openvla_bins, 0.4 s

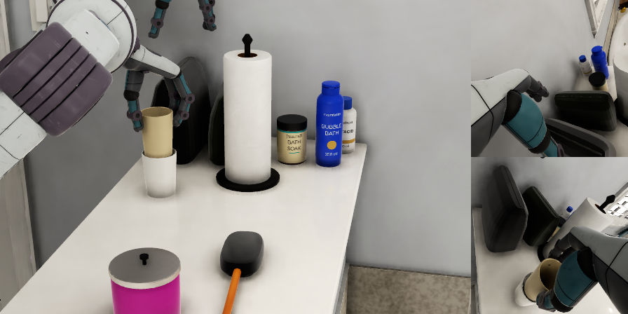R -160 -79 1597, 1 93 37, 85 -21 49, 56, tips 22 17 153, 30 94 155, 6 93 155. L -120 -294 1772, 1 93 37, -85 21 -49, 119, tips 21 13 152, 30 -130 154, 6 -130 154. Camera 687, -1 -93 -37

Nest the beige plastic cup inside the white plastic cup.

128 152 140 128 128 128 89 128 128 128 128 128 128 128 128 128 128 128 128 128 128 128 255 128 128 128 128 128 128 128 128 128
